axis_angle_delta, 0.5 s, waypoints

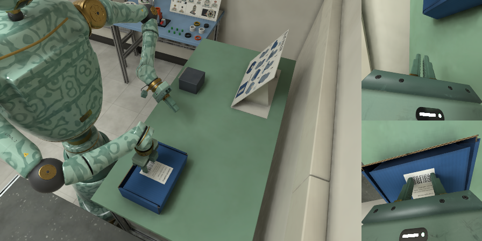R 427 0 870, 1 0 -100, -7 100 0, 44. L 397 267 931, 85 -18 -50, -49 10 -86, 8. Base. Camera 772 -327 1726, -32 54 -78, 87 50 -1

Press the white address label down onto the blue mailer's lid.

right position: 3.6 0.3 -0.1; rotation: 0.05 -0.87 -0.49 0.2
left position: 0.1 0.0 0.0; gripper: 0.9
base: 0.0 0.0 0.0
